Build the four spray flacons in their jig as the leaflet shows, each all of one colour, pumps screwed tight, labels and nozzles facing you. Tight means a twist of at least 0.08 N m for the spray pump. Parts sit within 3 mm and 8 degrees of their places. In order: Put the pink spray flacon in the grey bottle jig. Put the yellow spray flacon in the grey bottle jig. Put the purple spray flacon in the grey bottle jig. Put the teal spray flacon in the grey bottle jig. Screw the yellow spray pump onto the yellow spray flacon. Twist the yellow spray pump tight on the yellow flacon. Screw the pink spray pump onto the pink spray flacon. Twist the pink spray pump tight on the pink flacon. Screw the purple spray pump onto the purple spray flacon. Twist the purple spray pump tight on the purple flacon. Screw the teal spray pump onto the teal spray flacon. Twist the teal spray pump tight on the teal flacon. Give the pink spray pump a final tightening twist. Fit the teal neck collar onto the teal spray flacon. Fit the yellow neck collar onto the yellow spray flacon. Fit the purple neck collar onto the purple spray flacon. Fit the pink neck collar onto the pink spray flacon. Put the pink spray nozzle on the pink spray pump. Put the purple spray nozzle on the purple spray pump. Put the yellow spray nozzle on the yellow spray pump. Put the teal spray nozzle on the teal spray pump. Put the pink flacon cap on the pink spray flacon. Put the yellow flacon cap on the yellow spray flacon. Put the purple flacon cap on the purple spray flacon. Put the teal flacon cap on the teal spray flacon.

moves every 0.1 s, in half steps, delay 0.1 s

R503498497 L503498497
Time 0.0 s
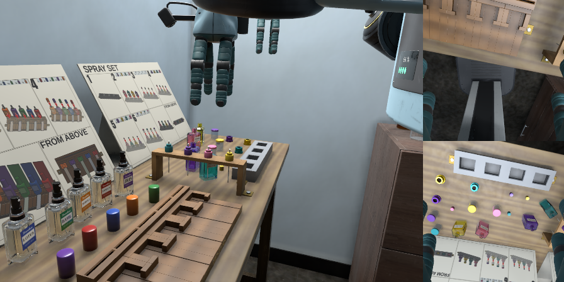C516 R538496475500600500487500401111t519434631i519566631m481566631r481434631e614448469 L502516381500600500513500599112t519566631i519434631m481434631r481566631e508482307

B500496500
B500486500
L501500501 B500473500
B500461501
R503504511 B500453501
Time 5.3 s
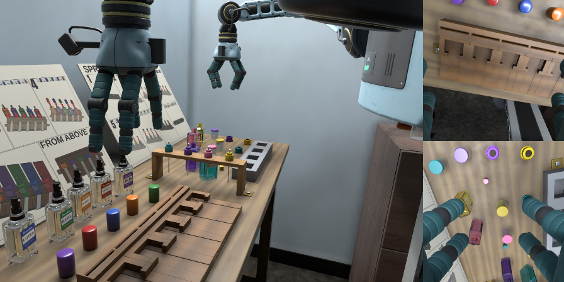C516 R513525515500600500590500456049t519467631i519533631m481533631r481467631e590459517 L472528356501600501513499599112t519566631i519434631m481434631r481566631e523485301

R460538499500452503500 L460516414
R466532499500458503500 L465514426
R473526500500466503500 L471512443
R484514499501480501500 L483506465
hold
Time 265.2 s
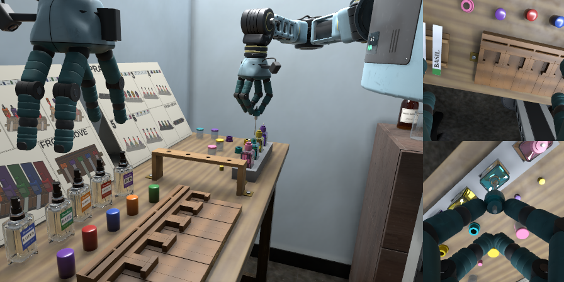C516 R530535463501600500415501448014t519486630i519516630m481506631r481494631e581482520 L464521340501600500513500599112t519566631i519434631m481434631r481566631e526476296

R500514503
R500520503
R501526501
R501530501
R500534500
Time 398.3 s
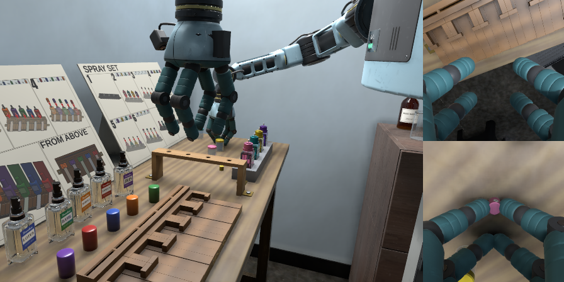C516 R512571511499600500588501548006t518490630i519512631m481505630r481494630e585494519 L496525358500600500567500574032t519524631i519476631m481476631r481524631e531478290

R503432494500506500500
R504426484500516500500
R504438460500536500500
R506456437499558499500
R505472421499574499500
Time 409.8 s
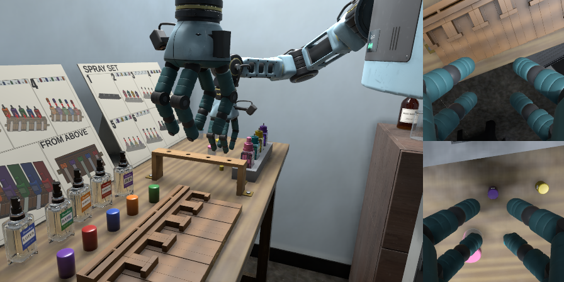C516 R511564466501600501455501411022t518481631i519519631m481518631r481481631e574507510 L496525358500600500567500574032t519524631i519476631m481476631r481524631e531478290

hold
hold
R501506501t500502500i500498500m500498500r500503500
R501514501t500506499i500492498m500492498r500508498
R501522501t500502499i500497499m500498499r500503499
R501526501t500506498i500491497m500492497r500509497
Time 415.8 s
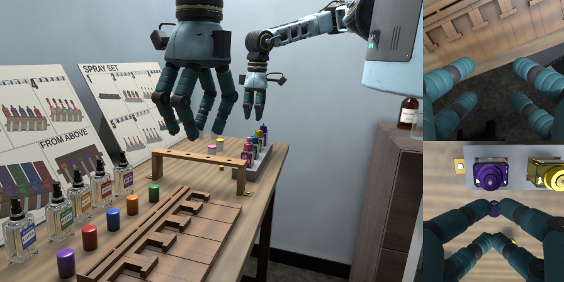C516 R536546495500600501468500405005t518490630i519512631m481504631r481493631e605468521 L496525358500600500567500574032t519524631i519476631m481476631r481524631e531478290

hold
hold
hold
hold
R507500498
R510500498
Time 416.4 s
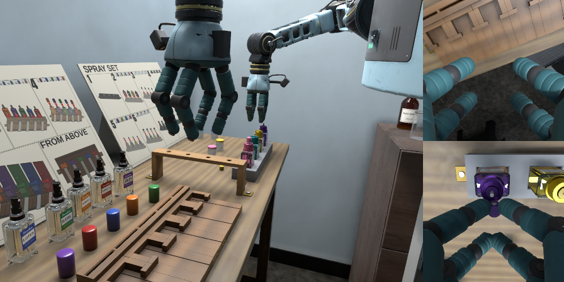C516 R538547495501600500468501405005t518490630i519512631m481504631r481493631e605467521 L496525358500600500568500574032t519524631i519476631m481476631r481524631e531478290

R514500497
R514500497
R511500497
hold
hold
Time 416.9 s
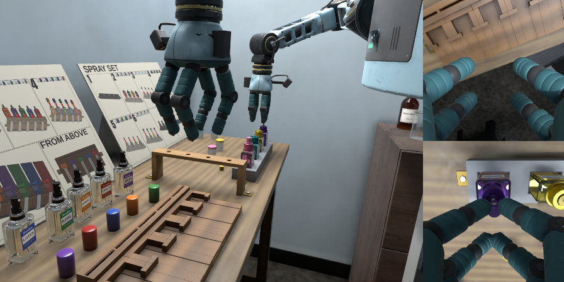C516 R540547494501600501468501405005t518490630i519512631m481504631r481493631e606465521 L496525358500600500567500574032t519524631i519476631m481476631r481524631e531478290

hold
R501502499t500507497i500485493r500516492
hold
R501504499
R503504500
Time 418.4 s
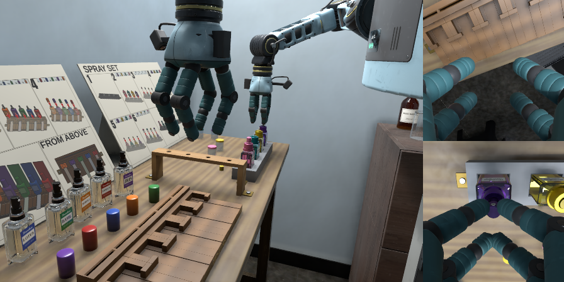C516 R540548494501600500468501405005t518489630i519511630m481504631r481493631e606466521 L496525358500600500567500574032t519524631i519476631m481476631r481524631e531478290

R501506499
hold
Rt500509497i500487495
hold
hold
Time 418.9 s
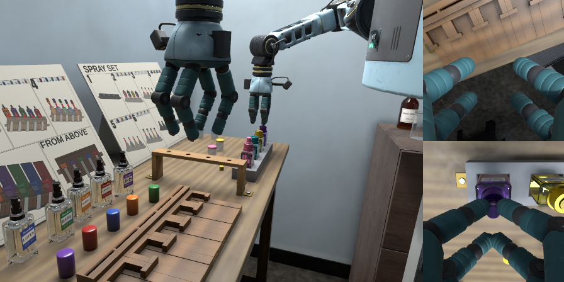C516 R540548494501600501468501405005t519489630i519511630m481504631r481493631e606466521 L496525358500600500567500574032t519524631i519476631m481476631r481524631e531478290

R503506500t500510496i500484493m500482490r500518491
R503510500t500511495r500518490
R501512501
R500512500
R500512500
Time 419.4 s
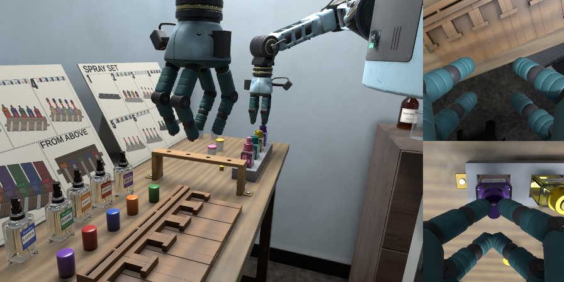C516 R540549494501600501468501405004t519490630i519511630m481504631r481494631e606466521 L496525358500600500567500574032t519524631i519476631m481476631r481524631e531478290

R500510500
R500510500
hold
hold
hold
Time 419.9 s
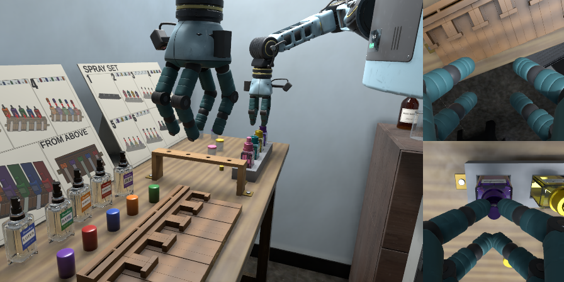C516 R540550494501600501468501405004t519490630i519511630m481504631r481494631e605467521 L496525358500600500567500574032t519524631i519476631m481476631r481524631e531478290

R500508500
R500510500
hold
hold
Rt500509496i500483492
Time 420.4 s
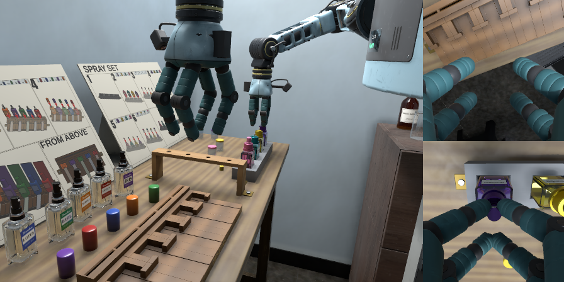C516 R540550494501600501468501405004t519491630i519511630m481504631r481494631e605467521 L496525358500600500567500574032t519524631i519476631m481476631r481524631e531478290

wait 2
R500504500t500509497i500484493r500517491
R500500500
R500498500t500508498i500485494m500483491r500516492
R500496500i500487495m500484492r500515493
R500494500i500487494
R500494500
hold
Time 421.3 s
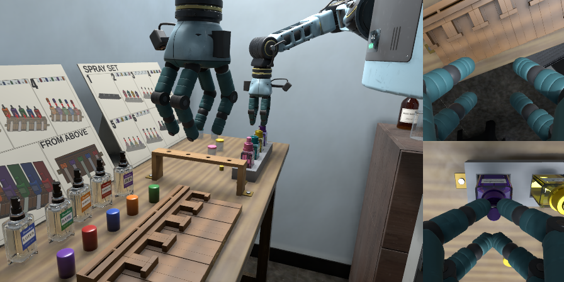C516 R540550494501600501468501405004t519490631i519511630m481504631r481493631e605467521 L496525358500600500567500574032t519524631i519476631m481476631r481524631e531478290

R503496500t500505498i500491496m500488494r500511495
Rt500502499i501494498m500492497r500508497
hold
hold
Rm500492496
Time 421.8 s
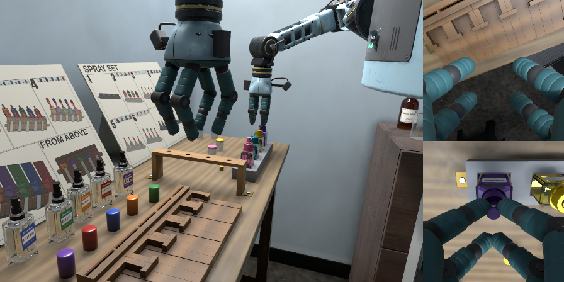C516 R540549494501600501468501405006t519489631i519511631m481505632r481493632e606466521 L496525358500600500567500574032t519524631i519476631m481476631r481524631e531478290

R501500499
R501502499
R501504499
hold
hold
R503502500t500504498i501493497m500491495
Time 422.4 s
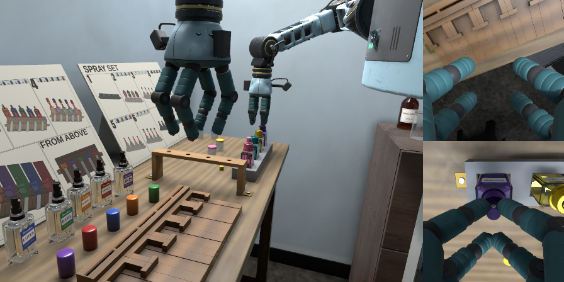C516 R540550494501600500468501405006t519489631i519511631m481505632r481493632e606466521 L496525358500600500567500574032t519524631i519476631m481476631r481524631e531478290

Rt500505498i501491497m500489495r500511495
Rt500506498i501490496m500488494r500512494
Rt500505499i501492497m500490496r500510496
Rt500501500i500497499m500497499r500503499
Rt500498500i500501500m500501500r500498500
Rt500496500i500503500m500503500r500496500
Rt500495500i500505500m500505500r500495500
Rt500491500i500510500m500513499r500489499
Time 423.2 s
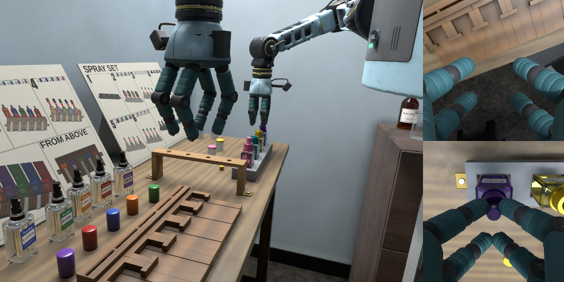C516 R540550494501600500468501405009t519488631i519513631m481506632r481491632e606466521 L496525358500600500567500574032t519524631i519476631m481476631r481524631e531478290

Rt500495500i500508500
Ri500504500r500494499
R501498499i500499500
hold
hold
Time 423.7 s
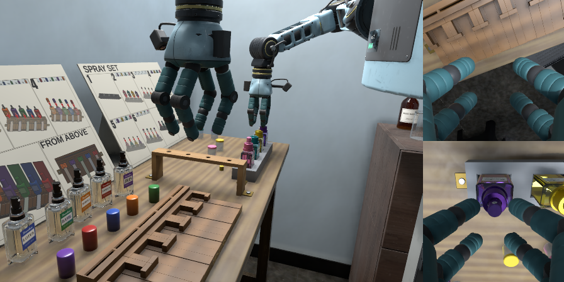C516 R540550494501600500468501405023t519481631i519520631m481519631r481481631e606466521 L496525358500600500567500574032t519524631i519476631m481476631r481524631e531478290

R501488499t500501499i500498499m500497499r500502499
R498476496500498500500t500505498i500492497m500491497r500508497
R486466479500486500500t500502500i500497499m500496499r500503499
R471464457500472500500t500505499i500492498m500492498r500508498
R455472431500454500500t500508498i500487496m500488496r500512496
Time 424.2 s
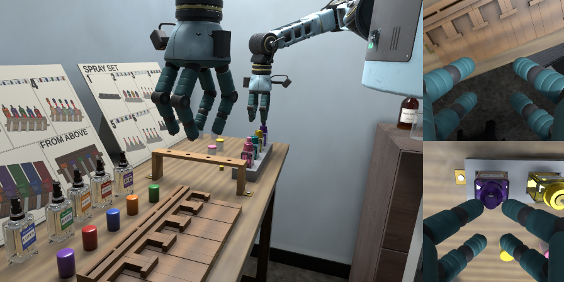C516 R539546493501600501472501404014t519484630i519515629m481514629r481486629e606466521 L496525358500600500567500574032t519524631i519476631m481476631r481524631e531478290

R441484413500440500500t500498501i500504502m500505502r500496502
R435494399499432501500t500495502e402634488
R434500395499428501500
R433502392500426503500
R433502392501426501500
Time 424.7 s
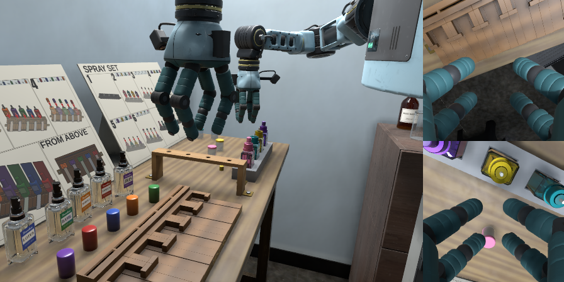C516 R526544475501600500515500401018t519483631i519517631m481517631r481484631e590488521 L496525358500600500568500574032t519524631i519476631m481476631r481524631e531478290

R433502392501426501500
R432504394501428501500
R434510398500430503500
R437520406499436501500
R455540434499454501500
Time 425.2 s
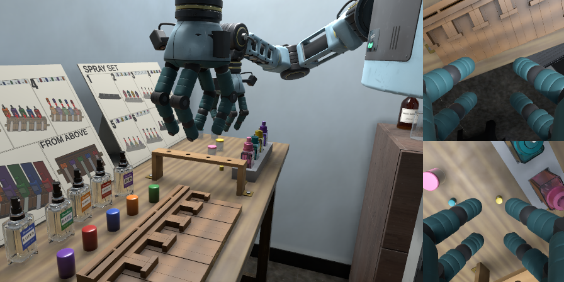C516 R511545454501600501562500422019t519482631i519518631m481518631r481483631e567505508 L496525358500600500567500574032t519524631i519476631m481476631r481524631e531478290

R476560464
R492574488500490503500
R501580499
R506570500
R506556500
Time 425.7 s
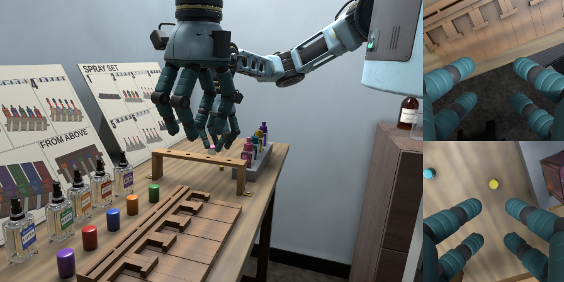C516 R507558447500600501574500433019t519482631i519518631m481518631r481483631e560510500 L496525358500600500567500574032t519524631i519476631m481476631r481524631e531478290

R506534500
R504518501
hold
hold
hold
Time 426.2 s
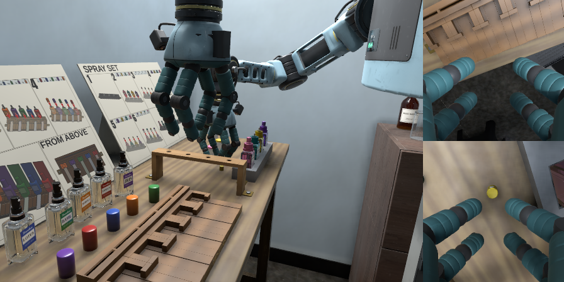C516 R507564447500600501574501432019t519482631i519518631m481518631r481483631e562512500 L496525358500600500567500574032t519524631i519476631m481476631r481524631e531478290

hold
R501506501t500502499i500496499m500496499r500504499
R500514503t500506498i500490497m500490497r500509497
R503524503t500503500i500496499m500495499r500504499
R504528501t500499501i500502501m500502501r500498501
R503530500
R503528500
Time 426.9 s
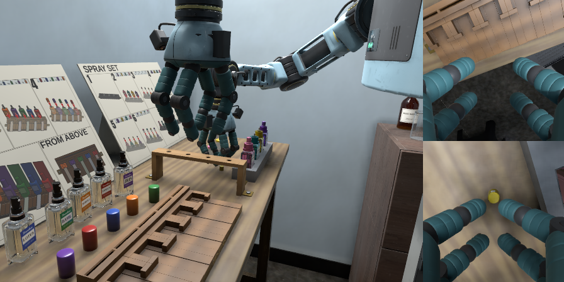C516 R507567448500600501574501432011t519486631i519513630m481512630r481487630e563513500 L496525358500600500567500574032t519524631i519476631m481476631r481524631e531478290

R503524500
R503518500m500501500
hold
hold
hold
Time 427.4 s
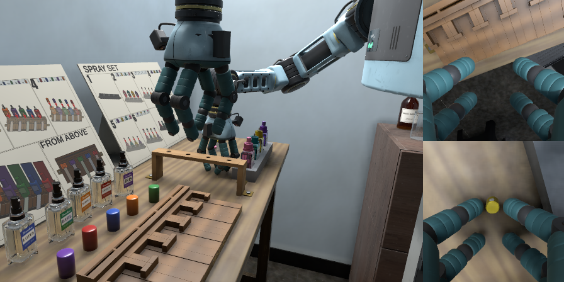C516 R507572447500600501574501432016t519484631i519516631m481516631r481484631e564514499 L496525358500600500567500574032t519524631i519476631m481476631r481524631e531478290

hold
hold
R500500500
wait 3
R501498501t500505500i500495500m500495500r500505500
hold
Rt500505500i500495500m500495500r500505500
Rm500495500r500505500
Rt500500499i500499500m500495500r500505500
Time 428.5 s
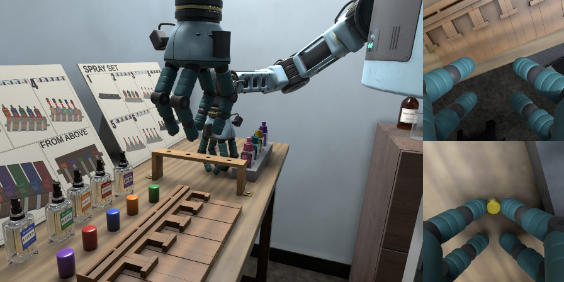C516 R507572448500600501574501432009t519488631i519513632m481512631r481488631e564514499 L496525358500600500567500574032t519524631i519476631m481476631r481524631e531478290

Rm500495500r500505500
Rm500495500r500505500
Rt500503499i500494498m500497498r500503498
Rt500507498i500489496m500493496r500507496
Rt500509497i500487494m500490494r500510494
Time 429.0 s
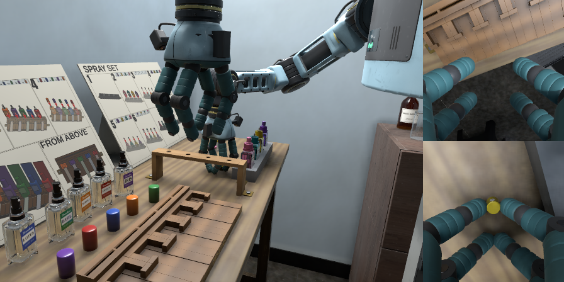C516 R507572448500600501574501432009t519487631i519513632m481507631r481493631e564514499 L496525358500600500567500574032t519524631i519476631m481476631r481524631e531478290

hold
Ri500488495m500491496
hold
hold
R500496500t500509497i500486494m500489495r500511495
R501490501i500485493m500488494r500511494
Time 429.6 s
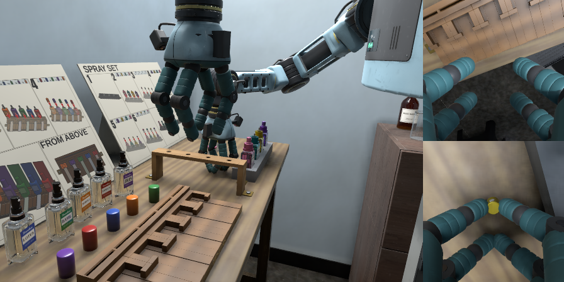C516 R507572448500600501574501432007t519489630i519512631m481506630r481494630e564514499 L496525358500600500567500574032t519524631i519476631m481476631r481524631e531478290

R501472501
R503454503
R503436503500504500500t500509496
R505426507500510500500
R516430523500530500500
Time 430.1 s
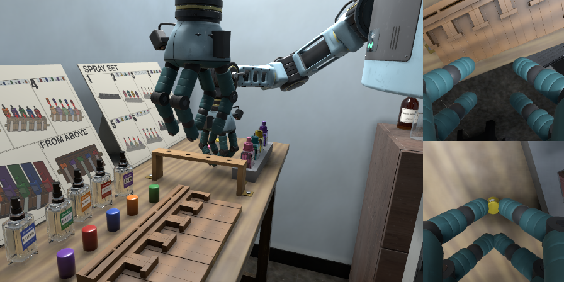C516 R507566448499600501573501432006t519489631i519511631m481506630r481495630e563512500 L496525358500600500567500574032t519524631i519476631m481476631r481524631e531478290

R527442544500550500500
R538456559499568499500
R542466566499576499500
R545470569500578497500
R545472569501578499500
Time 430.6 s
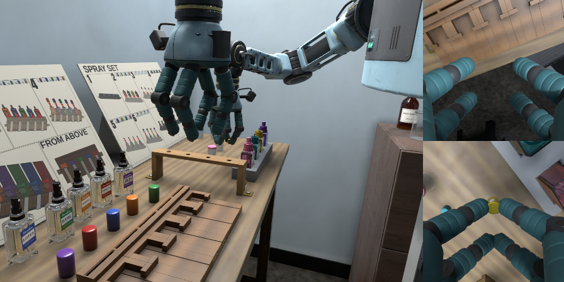C516 R512554456499600500546501411006t519489630i519512631m481506630r481495630e569508507 L496525358500600500567500574032t519524631i519476631m481476631r481524631e531478290

R542470569501578499500
R540470569500578500500
R540470569500578500500
R540470569501578499500
R542472566500576497500
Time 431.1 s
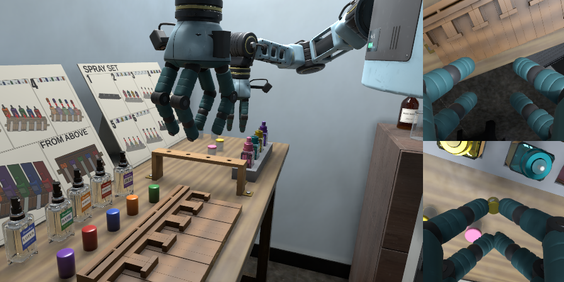C516 R521548470499600500493500400006t519489630i519512631m481506630r481495630e582499516 L496525358500600500567500574032t519524631i519476631m481476631r481524631e531478290

R545478561500572497500
R545490536500552500500
R543502512500530500500
R534510496
R525510491
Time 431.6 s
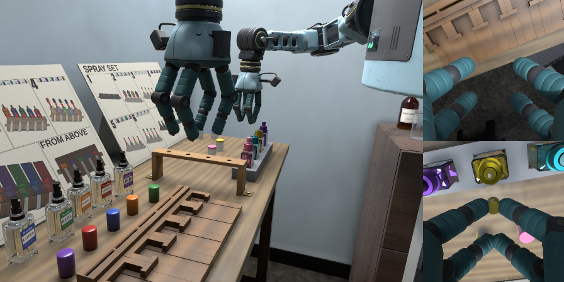C516 R529545480500600501451500413006t519489630i519511631m481506630r481495630e594485521 L496525358500600500567500574032t519524631i519476631m481476631r481524631e531478290

hold
R507504495
hold
hold
hold
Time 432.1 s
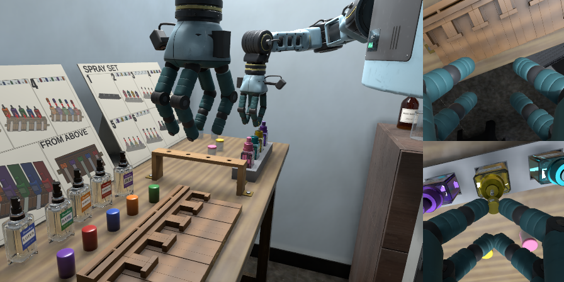C516 R532547479500600500449500414006t519489630i519511631m481506630r481495630e596484522 L496525358500600500568500574032t519524631i519476631m481476631r481524631e531478290

R506500497500502500500
R510500495500504500500
R513500495500506500500
R513500498
hold
R506500500500502500500
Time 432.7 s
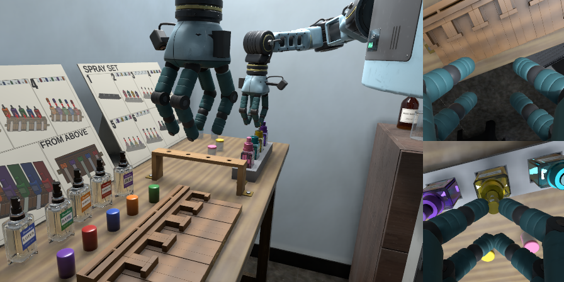C516 R534547479500600500447500415006t519489630i519511631m481506630r481495630e596483522 L496525358500600500567500574032t519524631i519476631m481476631r481524631e531478290

hold
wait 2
R501500499
R501502499
R501504499
R501504499
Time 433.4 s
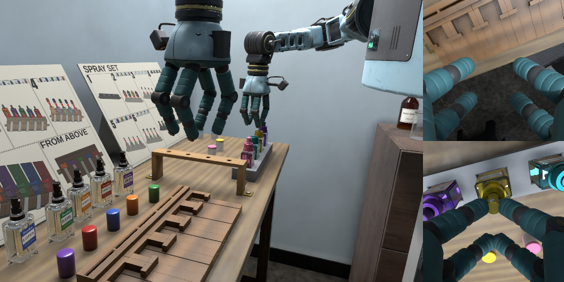C516 R534547479500600500446500416006t519489630i519511631m481506630r481495630e597482522 L496525358500600500567500574032t519524631i519476631m481476631r481524631e531478290

R501506499
R501506499
hold
hold
hold
